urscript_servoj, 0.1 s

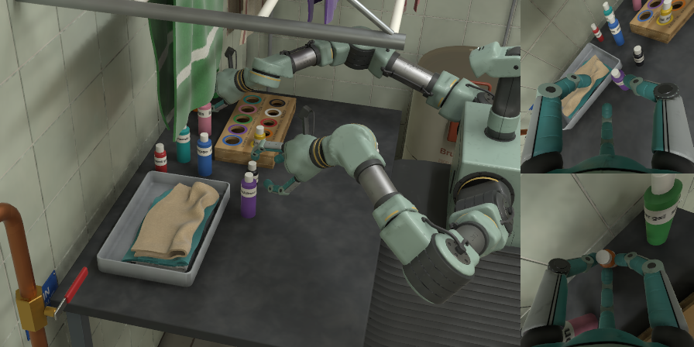R joints 109 18 -108 69 -148 80 29, 780 -177 56, 79 -27 -54, -61 -32 -73, 19, tips 0 -21 146, 17 11 146, -11 6 144. L joints 148 69 -115 123 -103 65 -74, 492 265 170, 74 -36 -57, -43 -90 0, 54, tips 0 35 147, 30 -17 146, -30 -18 147. Torso joints 11. Base. Camera 225 1485 1027, 19 -80 -57, -97 -25 3
servoj([1.8938, 0.3099, -1.8904, 1.2080, -2.5902, 1.3971, 0.5032]) # right
rq_move(220) # right
set_thumb([0.000, -0.021, 0.146]) # right
set_index([0.017, 0.011, 0.146]) # right
set_middle([-0.011, 0.006, 0.144]) # right
servoj([2.5780, 1.1960, -2.0063, 2.1393, -1.7965, 1.1367, -1.2996]) # left
rq_move(158) # left
set_thumb([0.000, 0.035, 0.147]) # left
set_index([0.030, -0.017, 0.146]) # left
set_middle([-0.030, -0.018, 0.147]) # left
set_torso([0.011])
set_base([0.000, 0.000, 0.0000])

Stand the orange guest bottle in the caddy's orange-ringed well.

servoj([1.9076, 0.3091, -1.8874, 1.2063, -2.5803, 1.4045, 0.4897]) # right
rq_move(247) # right
set_thumb([0.000, -0.013, 0.143]) # right
set_index([0.011, 0.003, 0.143]) # right
set_middle([-0.009, 0.004, 0.142]) # right
set_thumb([0.000, 0.034, 0.147]) # left
set_index([0.031, -0.017, 0.146]) # left
set_base([0.000, 0.000, 0.0001])
